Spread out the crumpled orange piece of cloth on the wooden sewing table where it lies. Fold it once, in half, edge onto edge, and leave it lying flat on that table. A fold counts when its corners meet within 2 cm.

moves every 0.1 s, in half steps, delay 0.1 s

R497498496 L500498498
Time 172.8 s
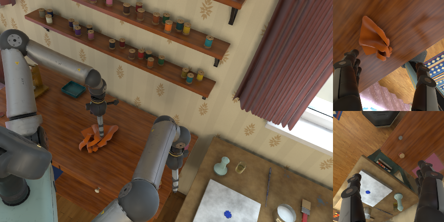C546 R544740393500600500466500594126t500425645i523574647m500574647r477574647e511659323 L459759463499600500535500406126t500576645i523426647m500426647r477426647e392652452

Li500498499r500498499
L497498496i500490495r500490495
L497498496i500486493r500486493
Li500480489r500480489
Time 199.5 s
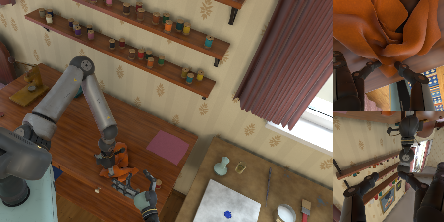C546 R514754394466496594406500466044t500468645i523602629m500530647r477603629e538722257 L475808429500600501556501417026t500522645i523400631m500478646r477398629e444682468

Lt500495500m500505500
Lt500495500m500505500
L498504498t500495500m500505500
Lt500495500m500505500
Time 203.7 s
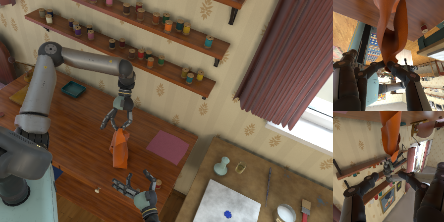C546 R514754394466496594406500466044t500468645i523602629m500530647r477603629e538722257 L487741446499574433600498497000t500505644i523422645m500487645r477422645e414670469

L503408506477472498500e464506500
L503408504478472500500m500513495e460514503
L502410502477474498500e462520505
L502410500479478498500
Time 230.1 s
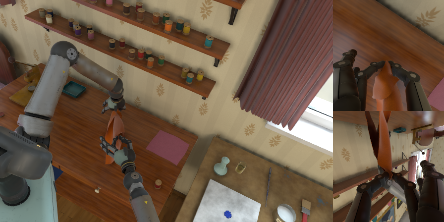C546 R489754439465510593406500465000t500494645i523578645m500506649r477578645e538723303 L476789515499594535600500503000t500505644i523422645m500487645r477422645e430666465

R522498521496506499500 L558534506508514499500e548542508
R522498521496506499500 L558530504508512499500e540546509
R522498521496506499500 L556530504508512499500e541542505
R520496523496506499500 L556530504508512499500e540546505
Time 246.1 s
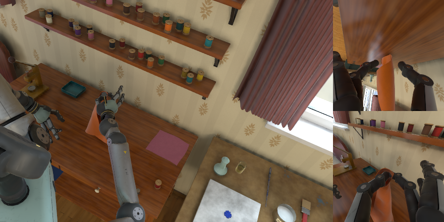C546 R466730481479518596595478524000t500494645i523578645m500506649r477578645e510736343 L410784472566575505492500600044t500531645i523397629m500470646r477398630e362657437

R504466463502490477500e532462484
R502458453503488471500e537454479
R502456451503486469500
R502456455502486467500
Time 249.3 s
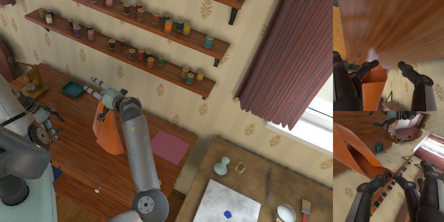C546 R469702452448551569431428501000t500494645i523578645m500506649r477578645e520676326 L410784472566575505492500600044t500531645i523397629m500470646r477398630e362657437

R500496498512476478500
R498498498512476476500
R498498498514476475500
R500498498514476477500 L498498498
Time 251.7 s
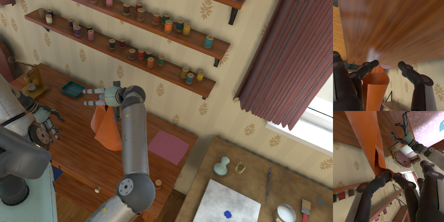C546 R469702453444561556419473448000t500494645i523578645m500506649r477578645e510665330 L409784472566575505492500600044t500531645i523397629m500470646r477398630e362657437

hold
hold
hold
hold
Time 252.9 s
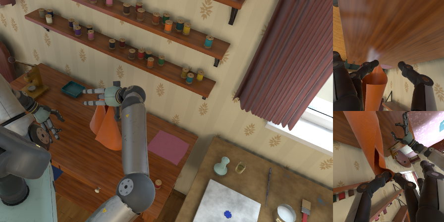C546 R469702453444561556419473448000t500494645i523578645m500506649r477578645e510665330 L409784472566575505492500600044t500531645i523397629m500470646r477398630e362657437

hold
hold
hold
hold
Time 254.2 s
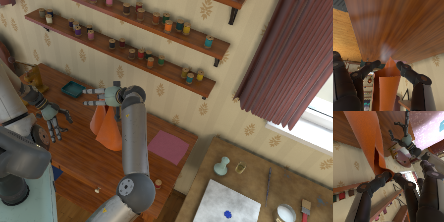C546 R470702453444561556419473448000t500494645i523578645m500506649r477578645e510665330 L422775466567573488518500598033t500527645i523398630m500476646r477398630e369652437

L554458472499536496500t500501501i500499499m500498501r500499499
L554458472499536496500i500497497r500498498
L552462473499532496500
L543468476500526498500t500501500
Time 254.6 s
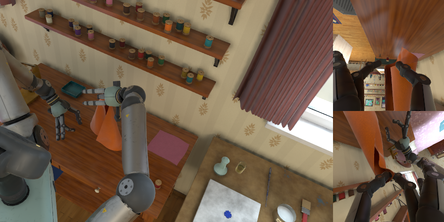C546 R469702453444561556419473448000t500494645i523578645m500506649r477578645e510665330 L434767460563571470544500590033t500526645i523399631m500476647r477399631e376647437

L529476483500520498500i500497497
L514486489
hold
L500498498
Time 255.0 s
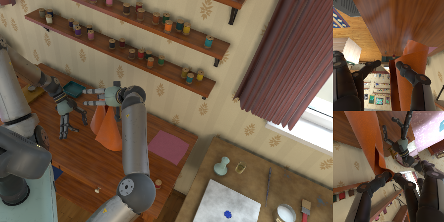C546 R470702453444561556419473448000t500494645i523578645m500506649r477578645e510665330 L440763457560571462554500584034t500527645i523400631m500475647r477399631e379645437

hold
hold
hold
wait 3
L507500493
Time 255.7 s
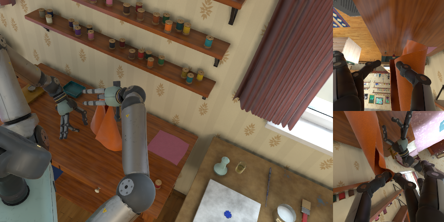C546 R469702452444561556419473448000t500494645i523578645m500506649r477578645e510665330 L440763457560571462554500584034t500527645i523400631m500475647r477399631e379645437

L516502487
L527502481
L535504478500502500500
L537506477
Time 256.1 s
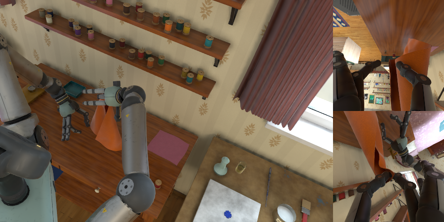C546 R469702453444561556419473448000t500494645i523578645m500506649r477578645e510665330 L443763455560571462554500584034t500527645i523400631m500475647r477399631e380645438

L537506477
L537504477
L536504475
L529502481
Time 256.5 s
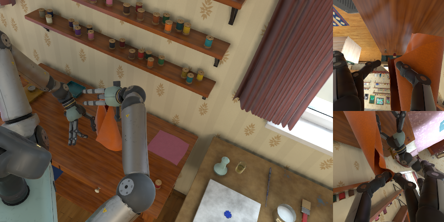C546 R469702453444561556419473448000t500494645i523578645m500506649r477578645e510665330 L452765450559571461555500584034t500527645i523400631m500475647r477399631e381647441

L522502484500500500500
hold
hold
L498498498
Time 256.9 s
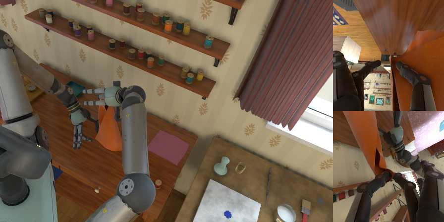C546 R469702453444561556419473448000t500494645i523578645m500506649r477578645e510665330 L457766447559571461555500584034t500527645i523400631m500475647r477399631e382648443

hold
hold
hold
hold
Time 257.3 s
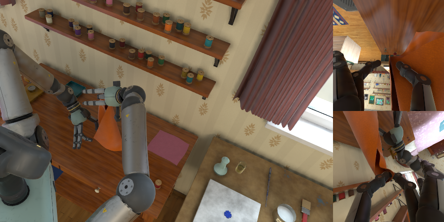C546 R469702452444561556419473448000t500494645i523578645m500506649r477578645e510665330 L457766447559571461555500584034t500527645i523400631m500475647r477399631e382648443

hold
hold
hold
hold
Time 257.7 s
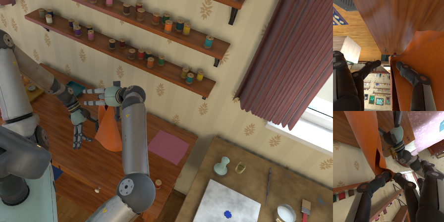C546 R469702453444561556419473448000t500494645i523578645m500506649r477578645e510665330 L457766447559571461555500584034t500527645i523400631m500475647r477399631e382648443

hold
hold
hold
hold
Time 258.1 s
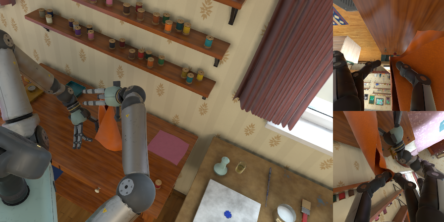C546 R469702453444561556419473448000t500494645i523578645m500506649r477578645e510665330 L457766447559571461555500584034t500527645i523400631m500475647r477399631e382648443

hold
hold
L504498497t500499500i500498498m500501500r500498498
L508498499t500496500m500505500
Lt500495500m500506500
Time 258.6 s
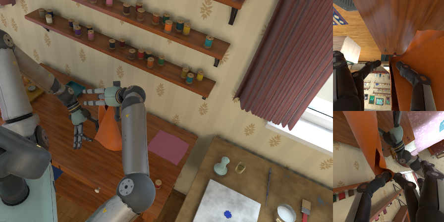C546 R469702452444561556419473448000t500494645i523578645m500506649r477578645e510665330 L457766447559571461555500584033t500526645i523400632m500475647r477399631e382648443

Lt500495500i500497497
Lt500495500m500506500
Lt500495500m500506500
Lt500495500m500506500
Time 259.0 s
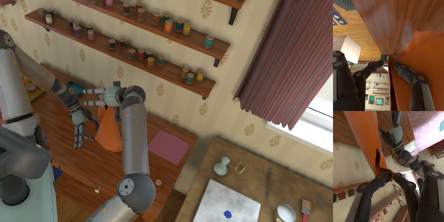C546 R469702453444561556419473448000t500494645i523578645m500506649r477578645e510665330 L458766447559571461555500584021t500521645i523401632m500482647r477400631e383648443

Lt500495500m500506500
Lt500495500m500506500
Lt500495500m500506500
Lt500495500m500506500
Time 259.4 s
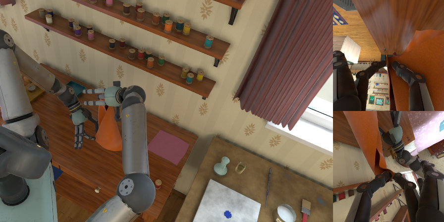C546 R469702453444561556419473448000t500494645i523578645m500506649r477578645e510665330 L458766447559571461555500584009t500516645i523401632m500489647r477400631e383648443

L499498496t500495500m500506500
Lt500495500m500506500
Lt500495500m500506499
Lt500494500m500507499
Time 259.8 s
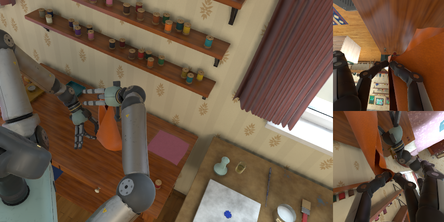C546 R469702453444561556419473448000t500494645i523578645m500506649r477578645e510665330 L458766447559571461555500584001t500512645i523401632m500493648r477400631e383648443

Lt500493499
Lt500494498i500497497m500510496r500498498
Lt500489495i500500499m500518492r500501501
Lt500485493i500503503m500523488r500505504
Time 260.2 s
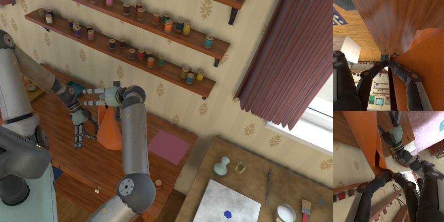C546 R469702453444561556419473448000t500494645i523578645m500506649r477578645e510665330 L458766447559571461555500584000t500511647i523401633m500493649r477400631e383648443

Li500505504r500507506
Li500505504r500508506
Li500505504r500507505
Li500504503r500506504
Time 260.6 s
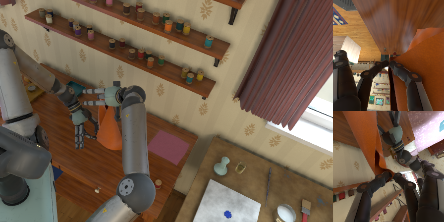C546 R469702453444561556419473448000t500494645i523578645m500506649r477578645e510665330 L458766447559571461555500584000t500511647i523407637m500494649r477407637e383648443

Li500503502r500505503
Lr500504503
Li500502501r500504502
Li500502501
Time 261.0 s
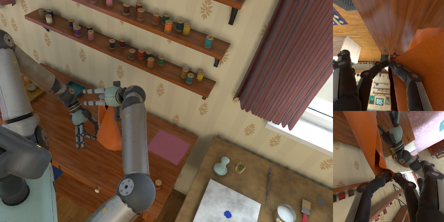C546 R469702453444561556419473448000t500494645i523578645m500506649r477578645e510665330 L458766447559571461555500584000t500511647i523411640m500494649r477412641e383648443

Li500503501r500501500
Li500504502r500502501
Li500504502r500504502
Li500506503
hold
Li500504502r500503501
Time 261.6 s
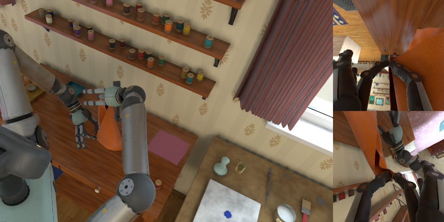C546 R469702453444561556419473448000t500494645i523578645m500506649r477578645e510665330 L458766447559571461555500584000t500511647i523416642m500494649r477418643e383648443

Li500504502
Lr500503501
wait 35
Lm500522489
Lt500491495i500494497m500514492r500494497
Lt500501497i500483490m500500496r500484491
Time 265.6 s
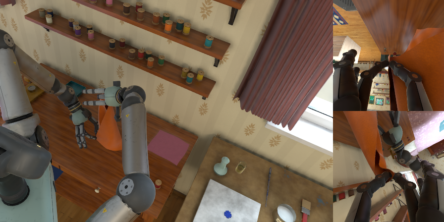C546 R469702453444561556419473448000t500494645i523578645m500506649r477578645e510665330 L458766447559571461555500584000t500511646i523422645m500494649r477422645e383648443

Lt500508499i500483490m500490498r500482489
Lt500509499i500487491m500488498
Lt500509500i500488491m500488500r500489492
Lt500504500i500491493m500494500r500492494
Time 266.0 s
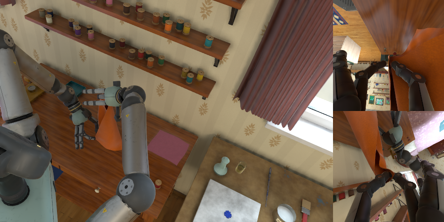C546 R469702453444561556419473448000t500494645i523578645m500506649r477578645e510665330 L458766447559571461555500584014t500517645i523405636m500485646r477405635e383648443

Lr500494495
hold
hold
hold
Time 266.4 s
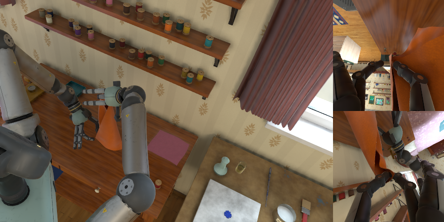C546 R469702453444561556419473448000t500494645i523578645m500506649r477578645e510665330 L458766447559571461555500584020t500520645i523397629m500482646r477398630e383648443

L505498493
L510498488
L512500486
L512500486
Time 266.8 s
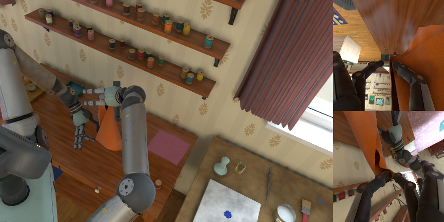C546 R469702453444561556419473448000t500494645i523578645m500506649r477578645e510665330 L459766446559571461555500584020t500520645i523397629m500482646r477398629e383648444

hold
L501498496
hold
hold
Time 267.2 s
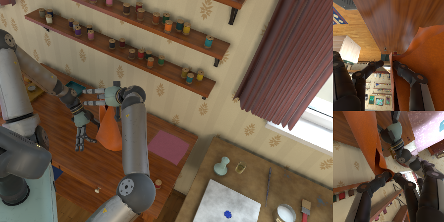C546 R469702452444561556419473448000t500494645i523578645m500506649r477578645e510665330 L461766445559571461555500584020t500520645i523397629m500482646r477398629e383648444

hold
hold
hold
hold
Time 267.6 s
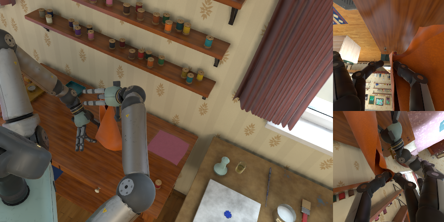C546 R469702453444561556419473448000t500494645i523578645m500506649r477578645e510665330 L461766445559571461555500584020t500520645i523397629m500482646r477398629e383648444

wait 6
Lt500499500
Lt500496500m500503500
Lt500495500m500504500
Lt500495500
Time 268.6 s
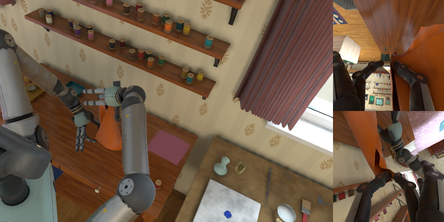C546 R469702453444561556419473448000t500494645i523578645m500506649r477578645e510665330 L461766445559571461555500584019t500519645i523397629m500482646r477398629e383648444

Lt500495500m500504500
Lt500495500m500504500
Lt500495500
Lt500495500m500504500
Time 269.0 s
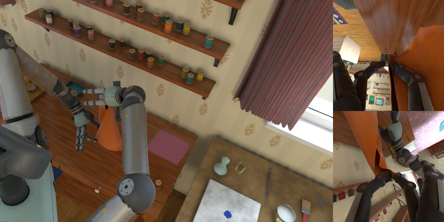C546 R469702453444561556419473448000t500494645i523578645m500506649r477578645e510665330 L461766445559571461555500584009t500513645i523397629m500487646r477398629e383648444

Lt500495500m500504500
Lt500495500m500504500
Lt500495500m500504500
Lt500495500m500505500
